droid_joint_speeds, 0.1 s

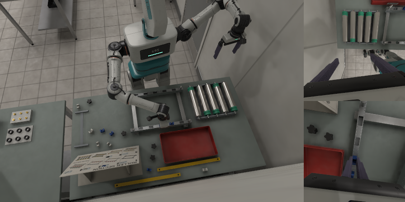R joints 93 18 -98 72 -85 84 -27, 544 -92 927, 0 0 -100, -99 17 0, 15. L joints 16 121 9 105 127 -104 19, 302 428 1196, 0 0 -100, 0 -100 0, 128. Torso joints 380. Base. Camera 900 -272 2127, -41 13 -90, 32 95 -1

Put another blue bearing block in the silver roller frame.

[-0.03, 0.00, -0.01, -0.01, -0.02, -0.03, -0.01, 1.00, -0.01, 0.00, 0.00, 0.00, 0.00, 0.00, 0.00, 0.00, 0.000, 0.000, 0.000, 0.00]
